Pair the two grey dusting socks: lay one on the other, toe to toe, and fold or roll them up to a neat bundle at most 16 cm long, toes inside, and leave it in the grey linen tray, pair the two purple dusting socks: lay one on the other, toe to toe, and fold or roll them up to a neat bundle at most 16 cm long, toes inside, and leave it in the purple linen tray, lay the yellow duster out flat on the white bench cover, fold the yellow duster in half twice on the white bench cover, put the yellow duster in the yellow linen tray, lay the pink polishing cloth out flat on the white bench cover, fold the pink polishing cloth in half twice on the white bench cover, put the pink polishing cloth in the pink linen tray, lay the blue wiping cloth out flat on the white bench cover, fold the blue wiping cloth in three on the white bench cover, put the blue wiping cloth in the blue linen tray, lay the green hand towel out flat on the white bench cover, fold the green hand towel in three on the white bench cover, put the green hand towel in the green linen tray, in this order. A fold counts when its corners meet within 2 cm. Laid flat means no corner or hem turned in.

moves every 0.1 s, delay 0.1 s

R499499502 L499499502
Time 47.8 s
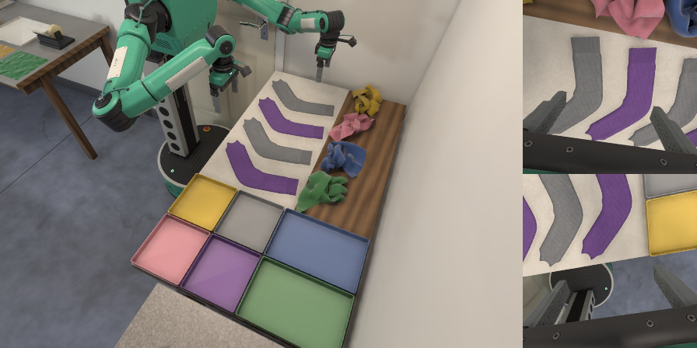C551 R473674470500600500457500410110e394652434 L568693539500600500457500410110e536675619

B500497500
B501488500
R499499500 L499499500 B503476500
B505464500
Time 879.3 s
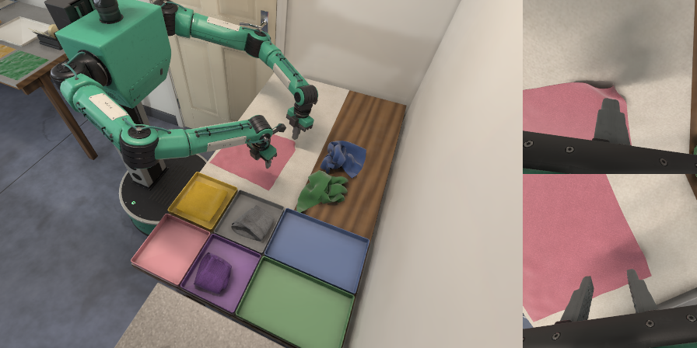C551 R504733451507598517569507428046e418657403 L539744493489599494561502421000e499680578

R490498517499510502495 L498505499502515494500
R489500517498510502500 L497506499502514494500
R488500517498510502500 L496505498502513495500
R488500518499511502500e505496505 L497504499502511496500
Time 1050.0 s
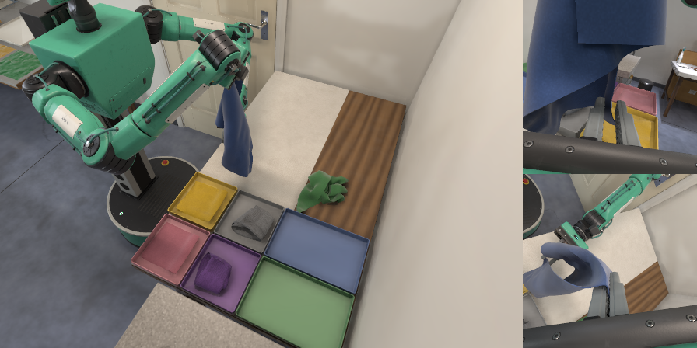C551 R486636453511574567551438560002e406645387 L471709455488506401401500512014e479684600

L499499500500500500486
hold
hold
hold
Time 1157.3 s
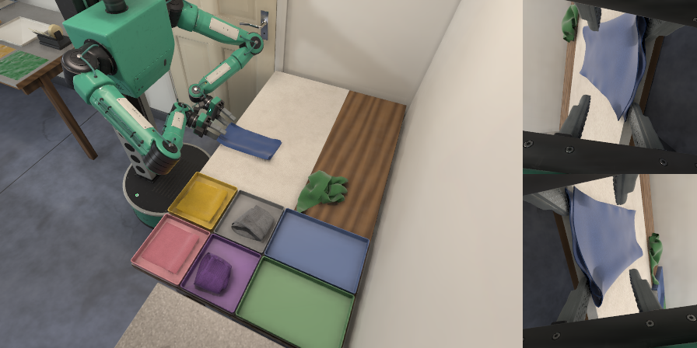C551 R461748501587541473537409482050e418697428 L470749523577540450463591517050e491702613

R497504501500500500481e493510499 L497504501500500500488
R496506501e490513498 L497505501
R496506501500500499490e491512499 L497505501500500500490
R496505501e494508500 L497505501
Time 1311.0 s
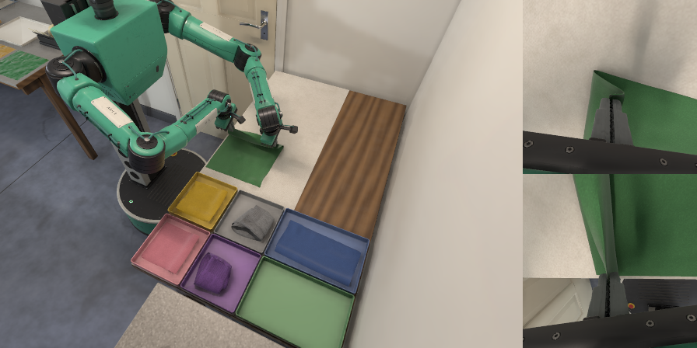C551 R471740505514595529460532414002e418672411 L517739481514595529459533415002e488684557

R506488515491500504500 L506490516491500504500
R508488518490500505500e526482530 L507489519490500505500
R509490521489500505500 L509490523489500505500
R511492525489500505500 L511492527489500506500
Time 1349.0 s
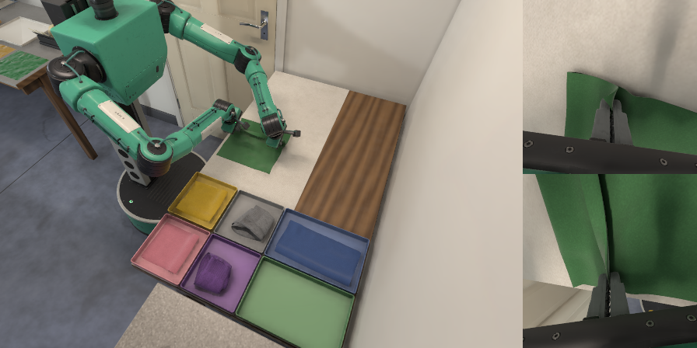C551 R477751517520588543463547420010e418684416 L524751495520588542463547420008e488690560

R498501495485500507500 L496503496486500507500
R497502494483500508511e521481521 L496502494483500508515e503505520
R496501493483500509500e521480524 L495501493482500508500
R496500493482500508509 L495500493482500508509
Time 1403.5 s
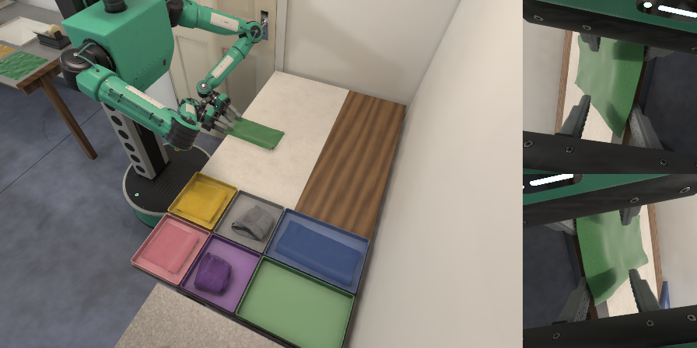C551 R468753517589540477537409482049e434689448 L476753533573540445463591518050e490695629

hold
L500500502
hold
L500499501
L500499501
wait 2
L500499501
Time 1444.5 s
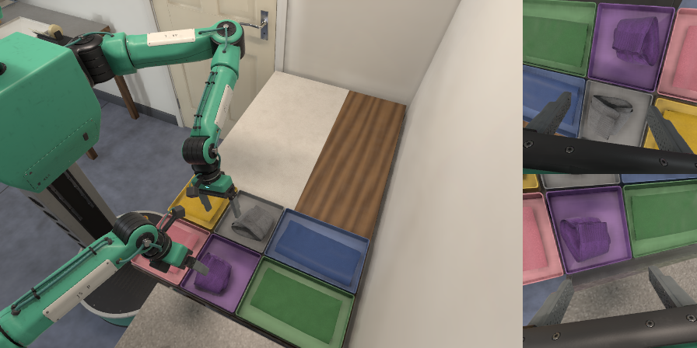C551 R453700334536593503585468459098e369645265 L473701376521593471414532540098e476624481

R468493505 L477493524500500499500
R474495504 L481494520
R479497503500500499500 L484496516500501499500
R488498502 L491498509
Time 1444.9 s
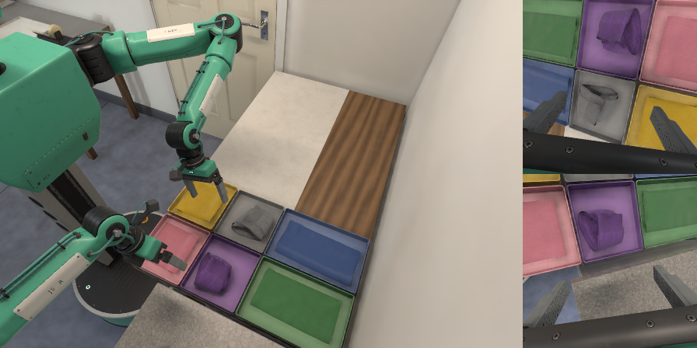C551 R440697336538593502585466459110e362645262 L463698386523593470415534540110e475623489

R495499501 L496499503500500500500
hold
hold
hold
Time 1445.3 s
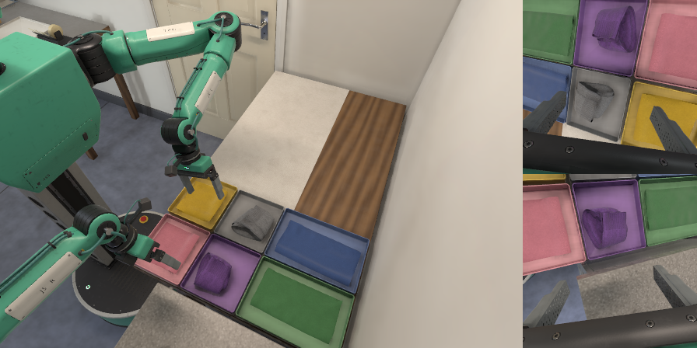C551 R437697336538592502585465459110e360645261 L461697388523593470415534540110e474623491

hold
hold
R499500501 L499500501
hold
hold
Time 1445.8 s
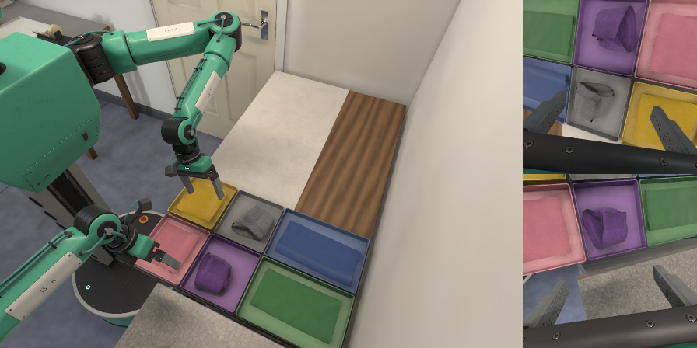C551 R437697336538592502585466459110e361645261 L461697388523593470415534540110e474623491

hold
hold
hold
hold
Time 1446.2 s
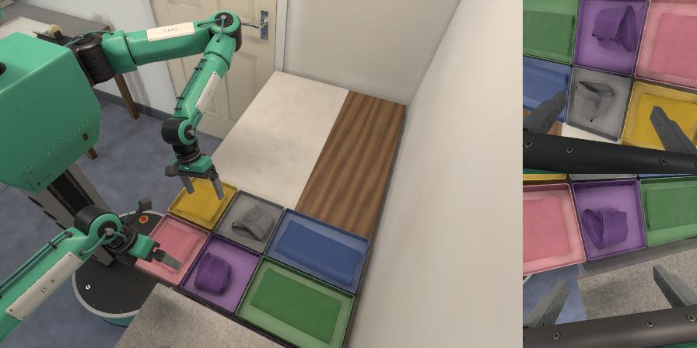C551 R437697336538592502585466459110e361645261 L461698389523593470415534540110e474623491

hold
hold
hold
hold
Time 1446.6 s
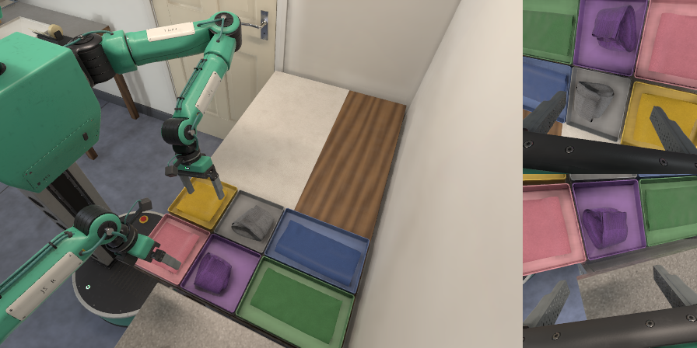C551 R437697336538592502585466459110e361645261 L461698389523593470415534540110e474623491

done
